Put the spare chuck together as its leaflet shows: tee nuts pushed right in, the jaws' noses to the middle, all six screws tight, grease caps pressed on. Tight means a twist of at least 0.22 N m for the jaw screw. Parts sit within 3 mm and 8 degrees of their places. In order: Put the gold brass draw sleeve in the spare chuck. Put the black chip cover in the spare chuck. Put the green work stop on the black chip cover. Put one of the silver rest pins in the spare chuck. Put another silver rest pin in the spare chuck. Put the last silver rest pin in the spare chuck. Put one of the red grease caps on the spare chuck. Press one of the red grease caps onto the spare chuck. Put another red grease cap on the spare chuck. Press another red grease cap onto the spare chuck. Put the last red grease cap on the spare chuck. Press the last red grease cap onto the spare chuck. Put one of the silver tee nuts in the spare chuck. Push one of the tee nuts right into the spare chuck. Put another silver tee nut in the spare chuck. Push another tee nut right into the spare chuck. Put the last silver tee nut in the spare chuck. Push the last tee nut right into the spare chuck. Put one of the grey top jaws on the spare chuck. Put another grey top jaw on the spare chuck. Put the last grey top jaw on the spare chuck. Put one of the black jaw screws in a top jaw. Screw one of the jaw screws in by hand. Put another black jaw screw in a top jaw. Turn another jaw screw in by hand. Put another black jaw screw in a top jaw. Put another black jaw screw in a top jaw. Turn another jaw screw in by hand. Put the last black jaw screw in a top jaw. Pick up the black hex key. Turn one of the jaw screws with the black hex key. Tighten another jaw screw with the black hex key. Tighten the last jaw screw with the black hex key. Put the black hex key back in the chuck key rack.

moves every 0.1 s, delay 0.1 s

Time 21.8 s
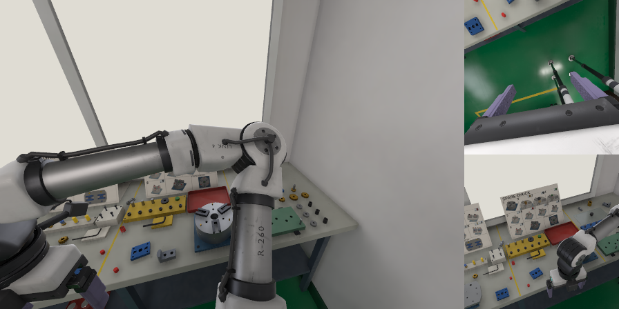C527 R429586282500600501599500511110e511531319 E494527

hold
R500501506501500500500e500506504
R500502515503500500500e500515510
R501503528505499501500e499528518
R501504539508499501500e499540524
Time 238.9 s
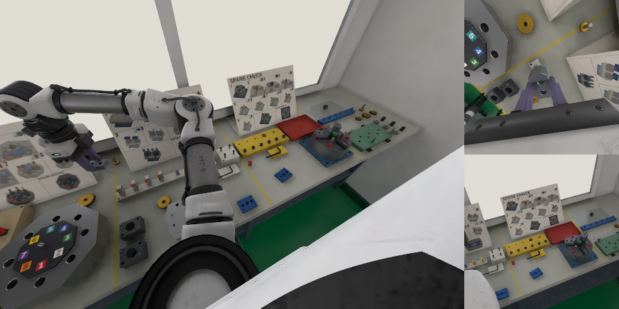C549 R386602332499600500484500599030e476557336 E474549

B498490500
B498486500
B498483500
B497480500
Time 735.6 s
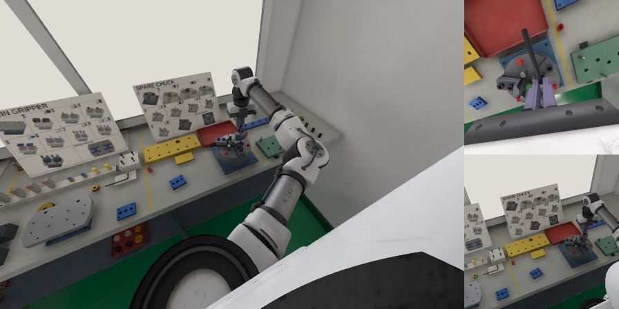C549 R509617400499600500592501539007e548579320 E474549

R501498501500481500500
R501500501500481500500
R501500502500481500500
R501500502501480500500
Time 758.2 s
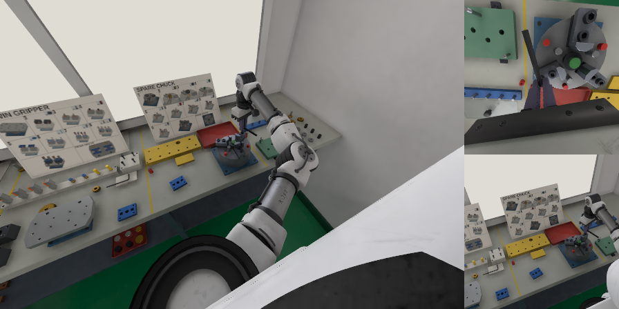C549 R514623403501600500424500435007e545585322 E474549

hold
hold
R500500500500495500500e502496500
R500500500500491500500
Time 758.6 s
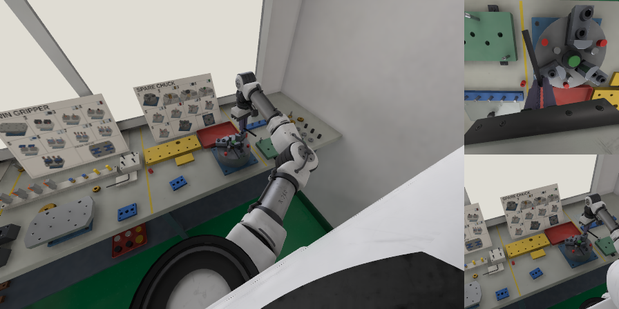C549 R514622403501600499425500434007e545584322 E474549

R500497500500493500500
R500494500
R500495500
R500496500
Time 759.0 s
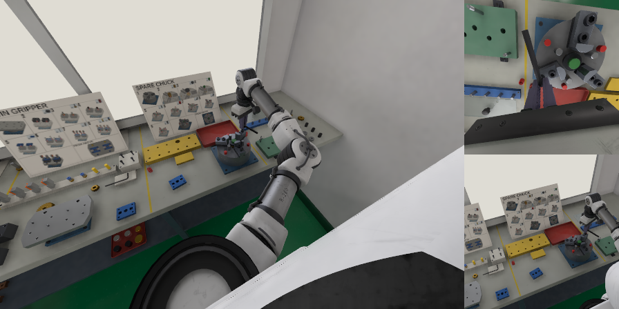C549 R514620403501600500429500430007e545581322 E474549

hold
hold
R500499500
hold
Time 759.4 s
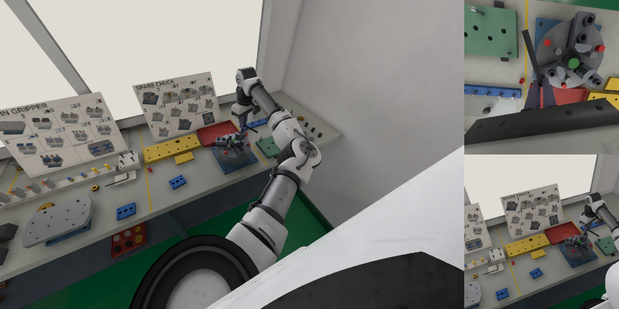C549 R514619403501600500429500430007e545581322 E474549

hold
hold
R500500500500489500500
R500500500500477500500
R500500500500464500500
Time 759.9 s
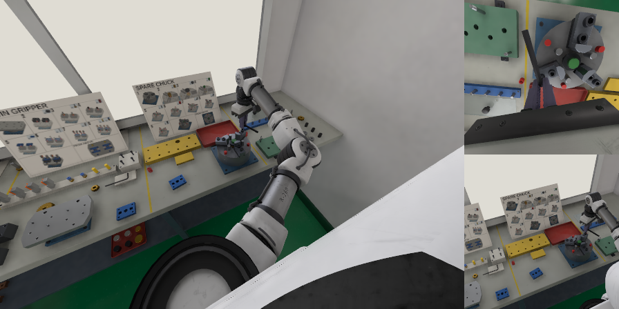C549 R514619403501600500437500423007e545581322 E474549

R500500500500455500500e501496499
R500500500500450500500
R500500499500449500500
R500501499500449500500e502496499
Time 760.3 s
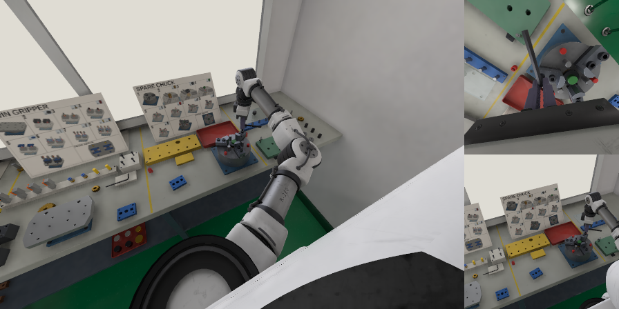C549 R514620404501600500497500400007e546582322 E474549

R500500500500449500500
R500499500500449500500
R500500500500449500500e500497500
R500500500500449500500
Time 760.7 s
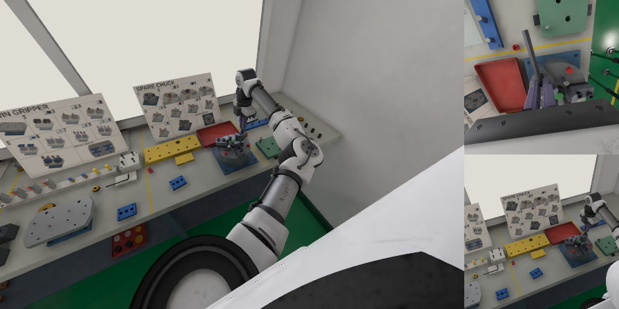C549 R514620404500600501565500424007e546580321 E474549

R500500500500449500500
R500500500500448500500e500497500
R500500500500448500500
R501500500500449500500
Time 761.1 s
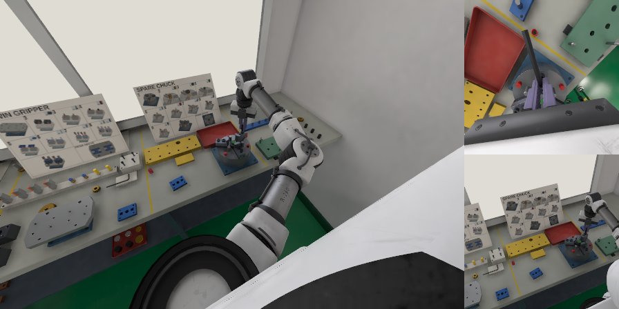C549 R513621404500600501599500489007e546580321 E474549

R500500500500449500500e500496500
R500500500500449500500
R500500500500449500500
R500500500500448500500e500497500
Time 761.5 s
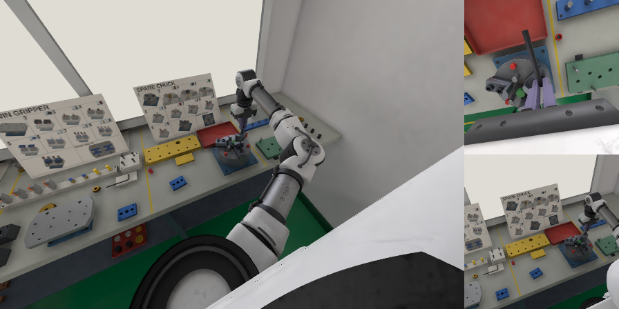C549 R513621404499600500581501559007e546579321 E474549

R499499500500448500500
R500499500501449500500
R500500500501449500500
R500501500500449500500e501497500
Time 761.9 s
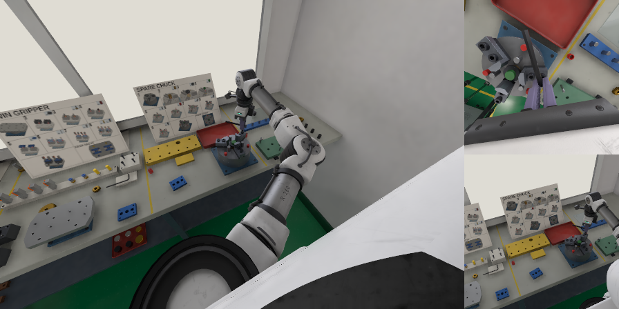C549 R513621404499600500510500600007e547578321 E474549

R500500500500448500500
R500500500500448500500
R500499500500449500500
R500500500500449500500
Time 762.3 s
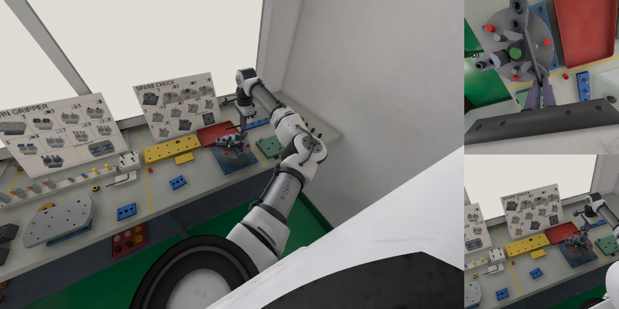C549 R513620403499600499447500585007e546577321 E474549

R500500500500450500500
R500500500500459500500
R500500500500470500500
R500500500500484500500
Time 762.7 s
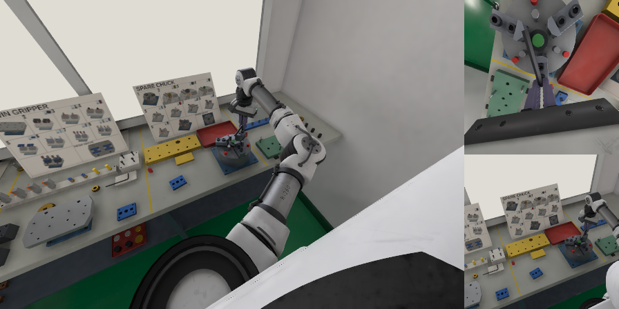C549 R513620403500600499407500536007e546577321 E474549

R500500500500494500500
hold
hold
R500502500500498500500
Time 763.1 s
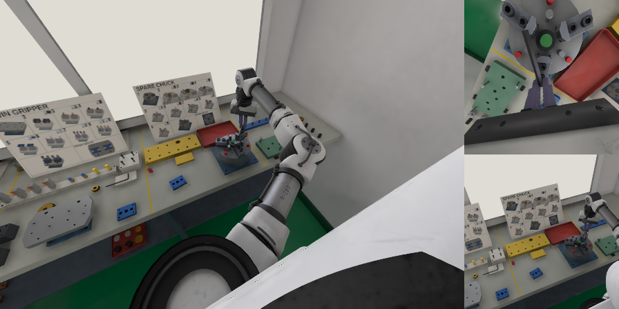C549 R513620403500600499403500526007e546577321 E474549

R500503500500497500500
R500504500500498500500
R500503500
R500502500500502500500
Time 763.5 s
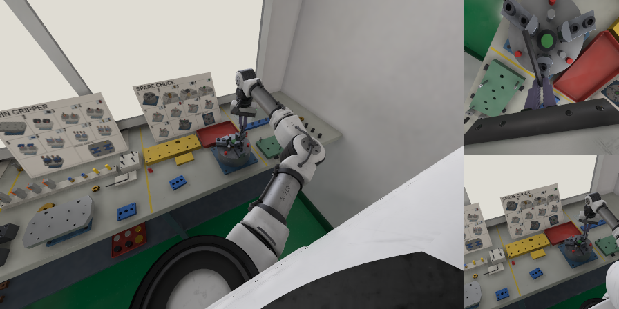C549 R513621403500600499403500523007e546578321 E474549

R500502500500505500500
R500503500500507500500
R500503500500507500500
R500501500500505500500
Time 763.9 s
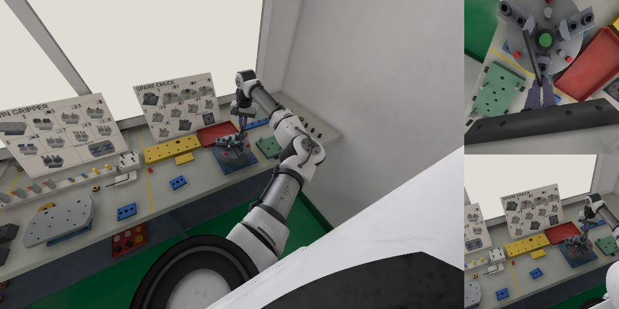C549 R513622403500600499405500530007e546579321 E474549

hold
hold
R500501500
hold
R500502500
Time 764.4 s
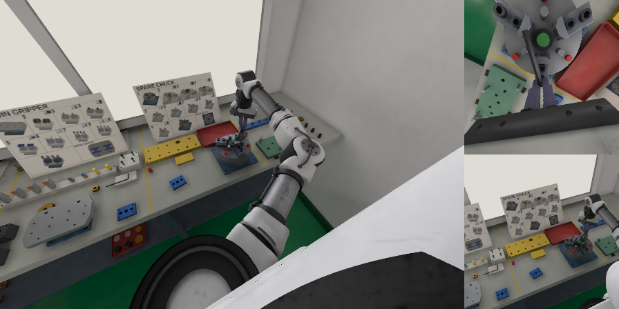C549 R513622403500600499406500533007e546579321 E474549

hold
hold
hold
R500500500500510500500
R500500500500522500500
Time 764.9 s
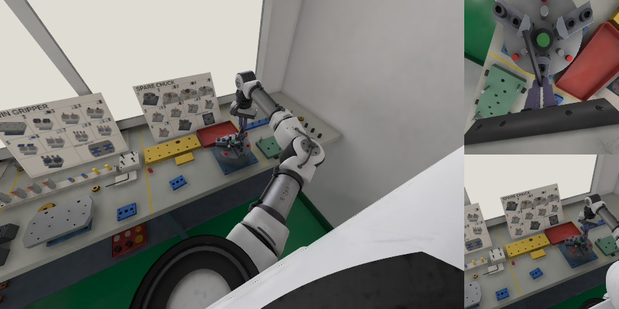C549 R513623403500600499406500534007e546579321 E474549

R500500500500536500500
R500500500500546500500
R500500500500550500500
R500500500500551500500
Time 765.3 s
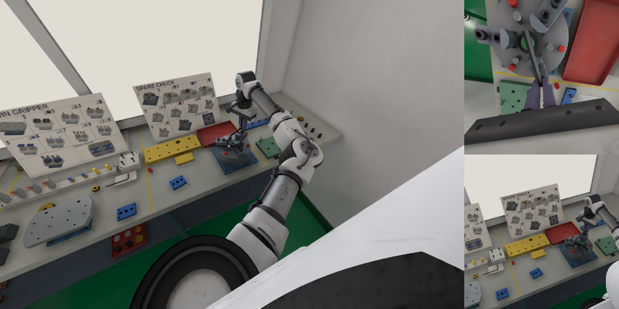C549 R513623404500600500438500579007e546582321 E474549

R500500500500551500500
R500500500500551500500e501494500
R500500500499552500500
R500500500500552501500
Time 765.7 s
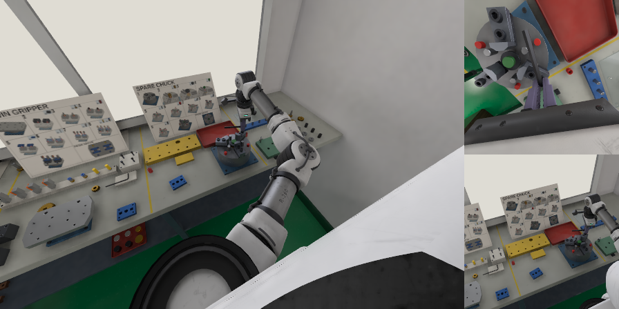C549 R512622404500600500508500600007e546581322 E474549

R500500500500551500500e500503500
R500500500500551500500
R500499500500552500500
R500499500500552500500e499503500
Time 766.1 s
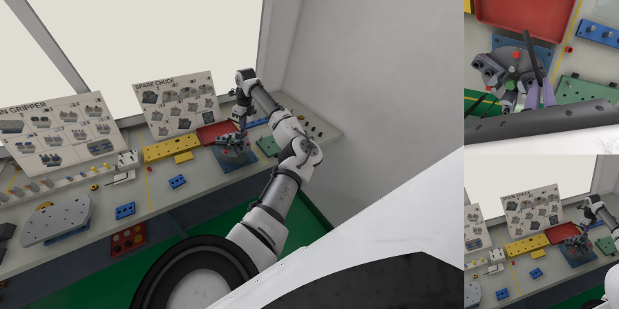C549 R513620405500600500574500568007e545581322 E474549

R500499499500551500500
R500499499500551501500e501496499
R500500499500552501500e502492499
R500500499500552500500
